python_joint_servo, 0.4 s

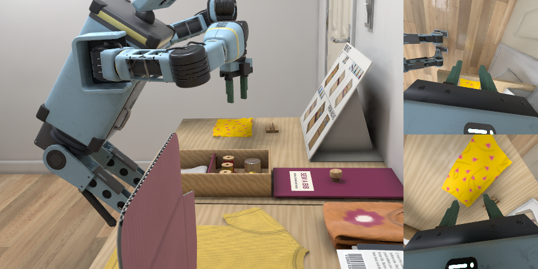R joints 125 39 -79 113 -85 100 -68, 466 -152 115, 0 0 -100, 61 80 0, 56. L joints 136 44 -79 122 108 -102 -12, 411 173 182, 0 0 -100, 100 -5 0, 40. Torso joints 301. Base. Camera 546 -1693 467, -12 95 -29, 99 11 -5
right.servo_j([2.177, 0.673, -1.382, 1.975, -1.481, 1.747, -1.179])
right.gripper.move(0.056)
left.servo_j([2.382, 0.771, -1.376, 2.125, 1.891, -1.776, -0.215])
left.gripper.move(0.040)
torso.move(0.301)
base.move(0.000, 0.000, 0.000)

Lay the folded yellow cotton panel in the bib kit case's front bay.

right.servo_j([2.167, 0.632, -1.366, 1.991, -1.483, 1.755, -1.426])
left.servo_j([2.383, 0.772, -1.375, 2.124, 1.895, -1.780, -0.215])
